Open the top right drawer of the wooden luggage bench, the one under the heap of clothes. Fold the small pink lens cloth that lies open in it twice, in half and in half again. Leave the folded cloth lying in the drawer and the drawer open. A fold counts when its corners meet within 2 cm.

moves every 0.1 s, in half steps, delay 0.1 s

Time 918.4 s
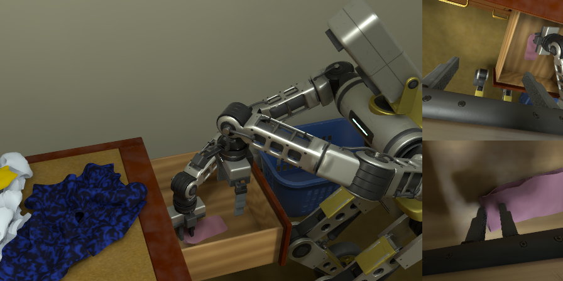C539 R490813522502600501588498547023e535739573 L517719472500600500468500595110e583676445

R506502503
R506502503
hold
hold
hold
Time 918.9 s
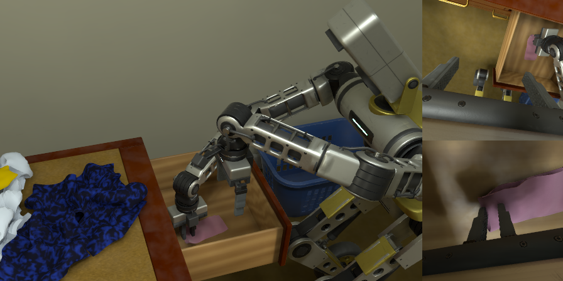C539 R491813522502600501588498547019e535740575 L517719472500600500468500595110e583676445

R499496501
R499490501500500500517
R494490497500500497500
R492494494502500496507
R493498493
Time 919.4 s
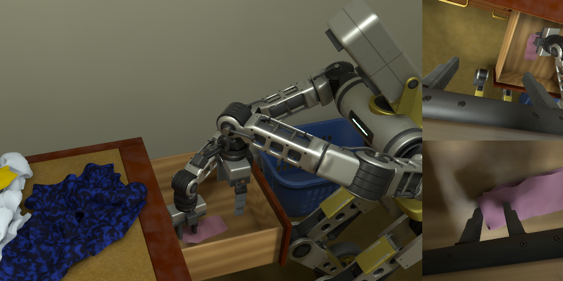C539 R490811522504600502588496547043e535738573 L517719472500600500468500595110e583676445

R496502496501500499500
R496506498
R499510499
R500510500
R500506500
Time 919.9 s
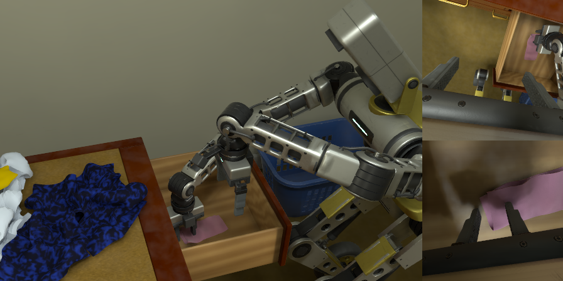C539 R489813521504600503588495547043e536738569 L517719472500600500468500595110e583676445

R500502500500500497500
hold
R500502500500500500500
hold
hold
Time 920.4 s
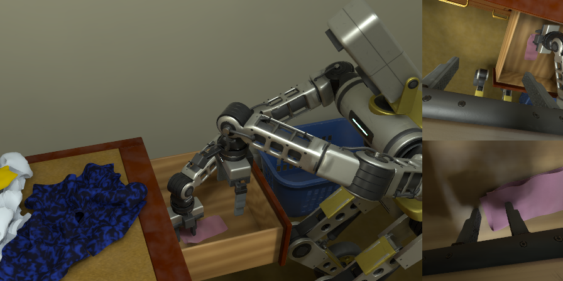C539 R489813521505600503588494547043e536738568 L517719472500600500468500595110e583676445

R500502500500498500497
R501504501500498500492
R504504502
R506502503501500499495
R506502503
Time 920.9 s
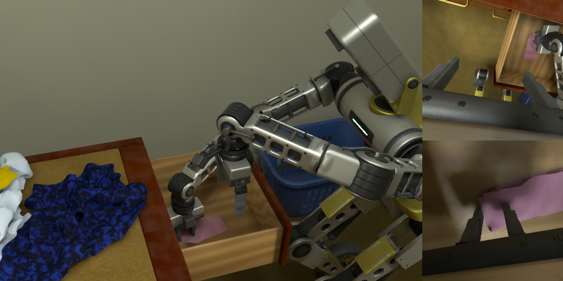C539 R490813521505600503588494547030e536739569 L517719472500600500468500595110e583676445

R506504503503500497495
R506504503502500496500
R507504502502500496494
R508504503502500496500
R507504504502500496500
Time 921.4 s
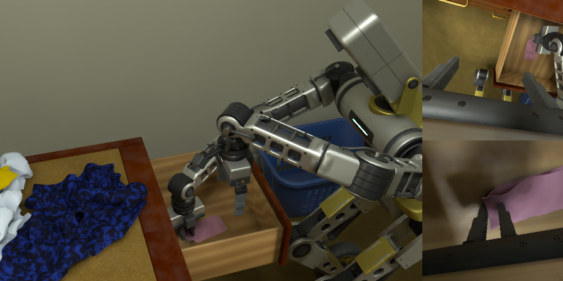C539 R491813522508600504588491547020e536738568 L517719472500600500468500595110e583676445

hold
R504504504
hold
hold
R503504503501502499496
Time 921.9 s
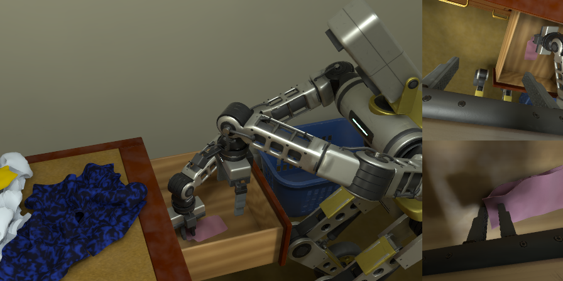C539 R491813522509600504587490547020e536739569 L517719472500600500468500595110e583676445

R504504504501502499490
R506502503501500499495
R506506503500500500497
R506504503500500500500
R507504504500500500496
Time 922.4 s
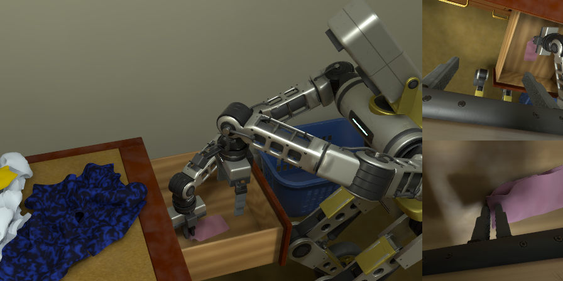C539 R492812523509600505588490547009e536739570 L517719472500600500468500595110e583676445

hold
R507510504
hold
hold
R503512503501500499490
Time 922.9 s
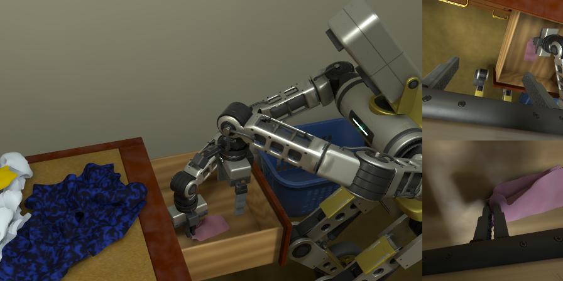C539 R493812523508600504588490547006e535739572 L517719472500600500468500595110e583676445

hold
hold
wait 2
R501508504
R503500503
R503494503500500503500e495494518
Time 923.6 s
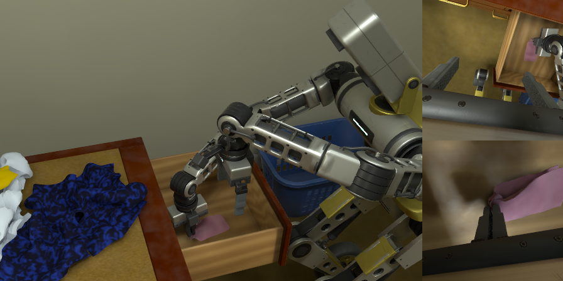C539 R493811523509599505588490547003e535739572 L518719472500600500468500595110e583676445

R504486504497500506500e491492534
R506478503494500508500e489492544
R507478504494500508500
R506482503496500507500
R503488500
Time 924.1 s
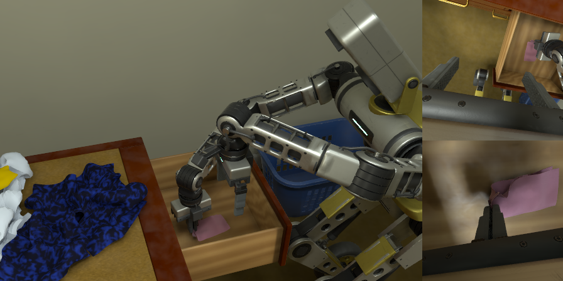C539 R495807524503600501588497547003e533737583 L517719472500600500468500595110e583676445

hold
hold
hold
R508488506498500504500
R518478513497498506500
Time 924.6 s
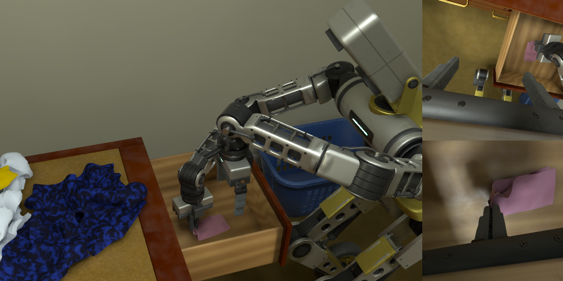C539 R496804525501600500588499547003e533737585 L517719472500600500468500595110e583676445

R524476519497496506500
R531480520497496506500
R535484522497498506500
R535490522496498507500
R531496520497498506500
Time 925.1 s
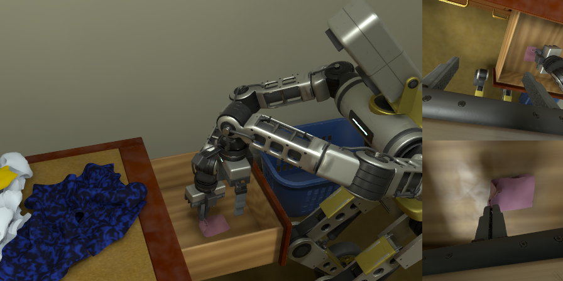C539 R504799530494600497586507550003e533736599 L517719472500600500468500595110e583676445

R524498516498498504500
R513498507
hold
hold
hold
R506504503497502503500
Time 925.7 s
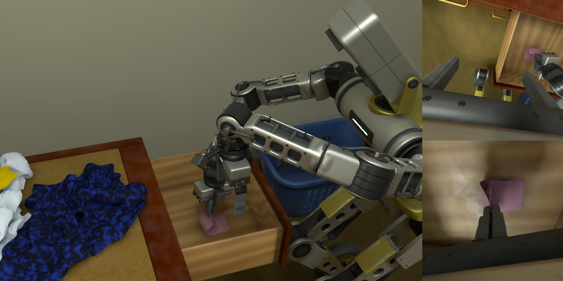C539 R507799532492600496586509550003e534736603 L517719472500600500468500595110e583676445

R513508507497508506500
R518514510496512507500
R520518512494512508500
R518520513496512510500
R515522510497512508500
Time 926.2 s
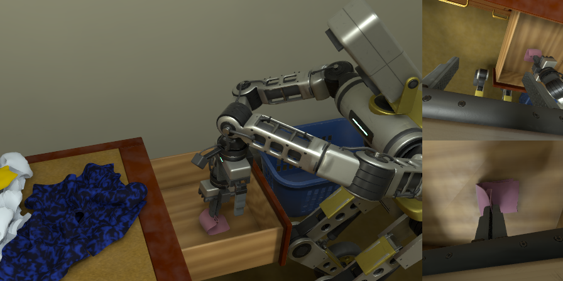C539 R511802535486599493589516543003e536739609 L517719472500600500468500595110e583676445

R514520506497510506500
R511516506497506506500
R504508504498504504500
R501502501
hold
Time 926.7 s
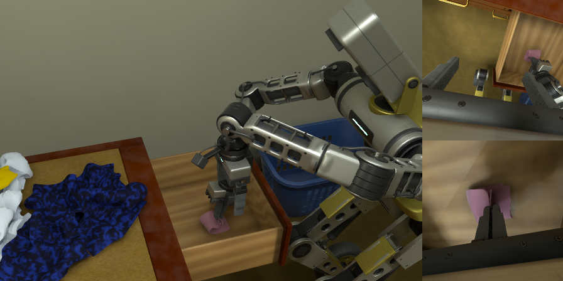C539 R514806537480598492591521536003e538741611 L517719472500600500468500595110e583676445

hold
R506506500
R510514502
R513518502
R511516503
R508514503
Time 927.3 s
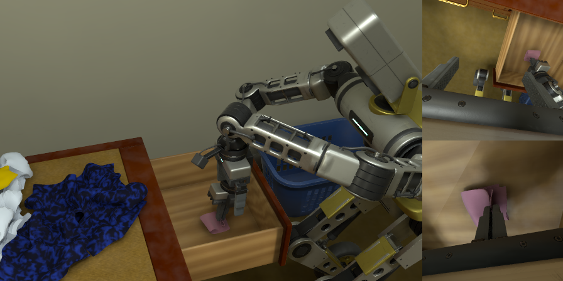C539 R516809537480598492591521536003e539743611 L517719472500600500468500595110e583676445

R506512503500500497510
R504508502
R504502502502500496511
R506498500503500494500
R507494502503500492503
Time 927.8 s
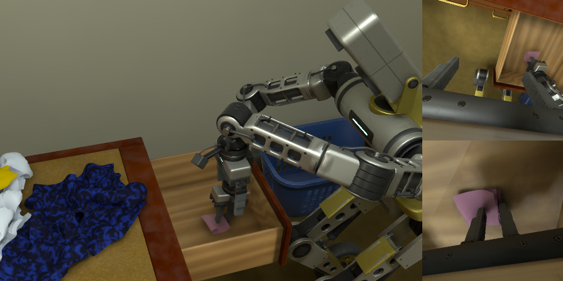C539 R518811537483598493591518536024e539743611 L517719472500600500468500595110e583676445

R506486503503500492500
R503476503503500492509
R499466501504500490500
R493464498505500487504
R492470497505500487500e486480486
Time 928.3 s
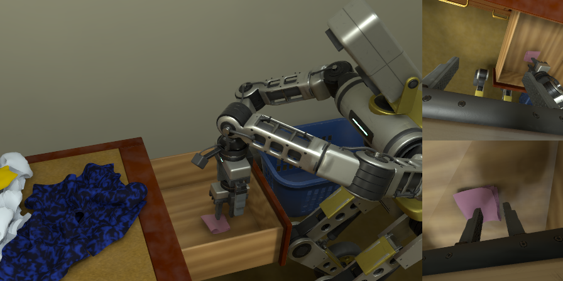C539 R518805538492600497593509537040e537740610 L517719472500600500468500595110e583676445

R493480498503500492500
R496492498502500496500
R497498500
hold
hold
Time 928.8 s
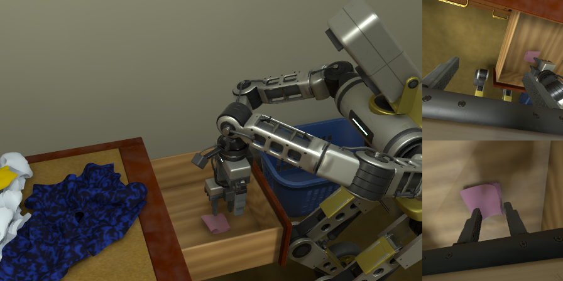C539 R517801537497600498593503537040e536738608 L517719472500600500468500595110e583676445

R494510494501500499500
R486520488503498497503
R485528487503498497500
R486530488502498496500
R490528493
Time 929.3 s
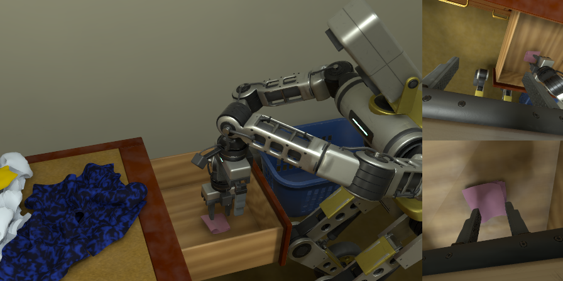C539 R515805536499600500593501538043e535739604 L517719472500600500468500595110e583676445

R494526497
R499522499
R499516499
R499508499500500503497
R500502500500500500509
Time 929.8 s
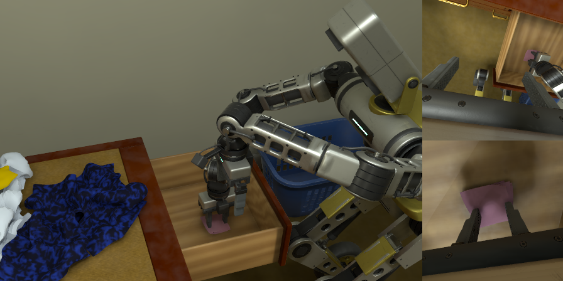C539 R513812534500600500592500538040e536742601 L517719472500600500468500595110e583676445

R501500501500500500500
hold
hold
hold
R500486500
